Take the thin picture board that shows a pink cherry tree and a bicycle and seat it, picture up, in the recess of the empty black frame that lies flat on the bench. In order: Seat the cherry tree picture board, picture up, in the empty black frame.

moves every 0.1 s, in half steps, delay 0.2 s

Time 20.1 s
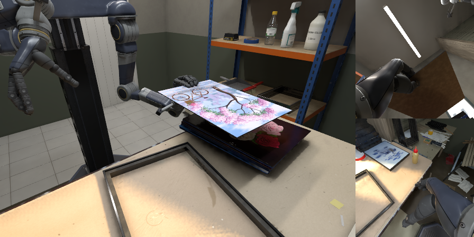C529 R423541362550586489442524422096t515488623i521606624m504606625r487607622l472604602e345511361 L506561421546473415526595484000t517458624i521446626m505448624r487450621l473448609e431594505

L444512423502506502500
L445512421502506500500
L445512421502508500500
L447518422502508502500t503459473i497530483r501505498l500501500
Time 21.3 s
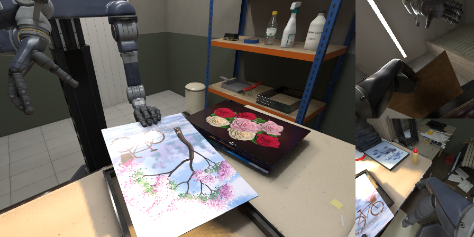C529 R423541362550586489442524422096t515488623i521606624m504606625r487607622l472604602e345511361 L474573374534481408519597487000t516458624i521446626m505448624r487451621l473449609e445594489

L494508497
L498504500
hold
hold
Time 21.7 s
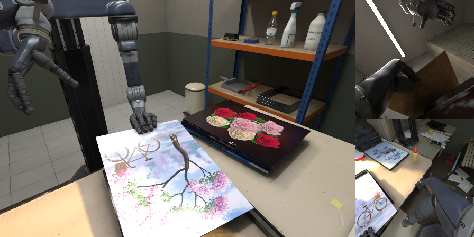C529 R423541362550586489442524422096t515488623i521606624m504606625r487607622l472604602e345511361 L472575371533482408519597487000t517458624i521446626m505448624r488451621l473450608e445593488

hold
hold
L499498504
hold
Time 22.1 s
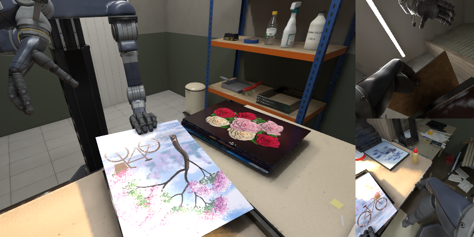C529 R423541362550586489442524422096t515488623i521606624m504606625r487607622l472604602e345511361 L472575372533482408519597487000t517458624i521446626m505448624r488451621l473450608e445593488

hold
hold
L502510502
L504520501498500498500
L504520499
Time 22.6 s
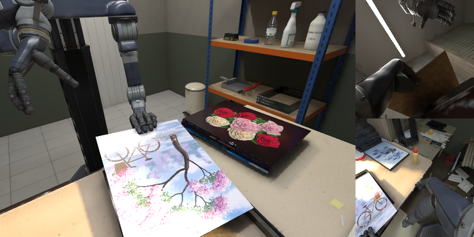C529 R423541362550586489442524422096t515488623i521606624m504606625r487607622l472604602e345511361 L472575372533481408519597487000t517458624i521446626m505448624r488451621l473450608e445593488

L503514496t501459474i497531482r501505497l502501500
L501508496
L503502496498498500500
L503500496
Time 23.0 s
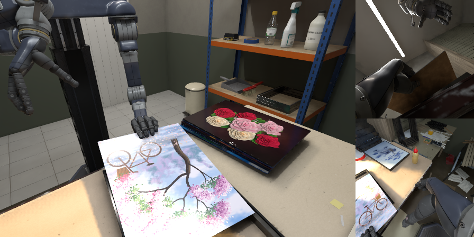C529 R423541362550586489442524422096t515488623i521606624m504606625r487607622l472604602e345511361 L473579371533481408519597487000t516458624i521446626m505448624r488451621l473450609e446593486

L503500494498496498500
L503502492
L503504494499498496500
L503506496501500494500
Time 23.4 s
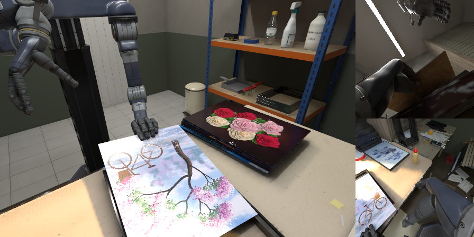C529 R423541362550586489442524422096t515488623i521606624m504606625r487607622l472604602e345511361 L473579369535481408520597488000t516458624i521446626m505448624r488451621l474450609e447592484

L502508498503500494500
L502508502501500494500t501459475m499507497l499501499
L501508504501502494500
hold
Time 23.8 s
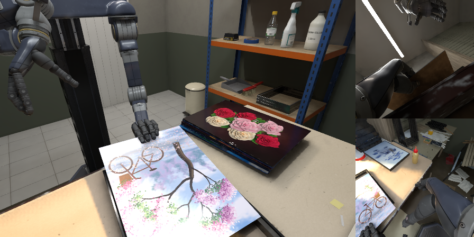C529 R423541362550586489442524422096t515488623i521606624m504606625r487607622l472604602e345511361 L474581368535482408523597490000t516458624i521446626m505448624r488451621l474450609e448592483

hold
hold
L497498504t499478490i499517493m501503498r501502499
L497496504502498500500t501500500i500501500m501500500r500501500
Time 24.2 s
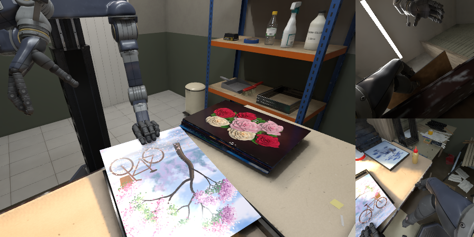C529 R423541362550586489442524422096t515488623i521606624m504606625r487607622l472604602e345511361 L474582368533482407525596490000t516459624i521446626m503448625r488451621l473450608e448592483

L498494502509492507500t500501500i499498500m500498500r500498500l500498500
L495494503518484515500t498502499i497497499m499497500r500497500l500497500
L493500503523482520500t499502499i499496499m499496500r500495500l499495500
L496504501523482521500t499507499i499493499m500492500r500491500l499491500
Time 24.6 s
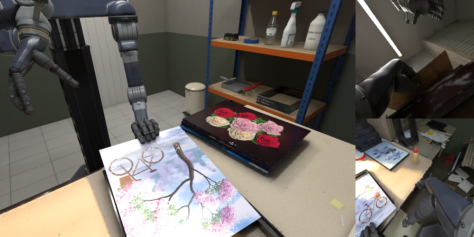C529 R423541362550586489442524422096t515488623i521606624m504606625r487607622l472604602e345511361 L474581368540491409519598499001t517462625i521444626m504447625r488449621l473449608e445593488

L498508500521484521500t499507500i500494500r500491500l499492501
L498512500521484521500i500497500m501495501r500493501l499492501
L500512500523484523500t499502500l500495501
L500510500523484523500t499499500
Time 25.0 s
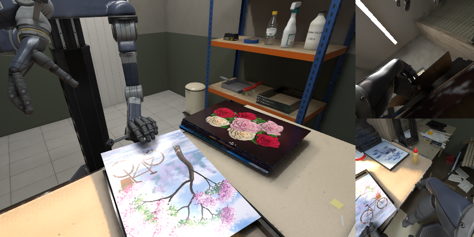C529 R423541362550586489442524422096t515488623i521606624m504606625r487607622l472604602e345511361 L474583368551514415502598518017t515471624i521438625m504439625r488440621l472439609e441594493

L500510500521486523500t499498500
L502512500519486523500t499497500
L504508501519486525500t499496500
L502506500519488525500
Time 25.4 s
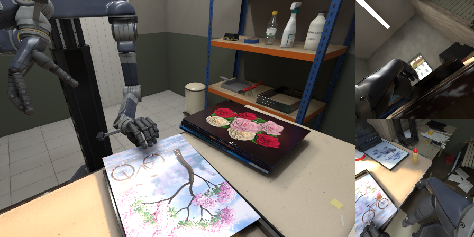C529 R423541362550586489442524422096t515488623i521606624m504606625r487607622l472604602e345511361 L474586368555537425482593532017t515471625i521438625m504438626r488438622l472436609e439594494

L499506504516492518500t500496499
L495506509513498510500
L486504528515500510500
L478500543516500512500
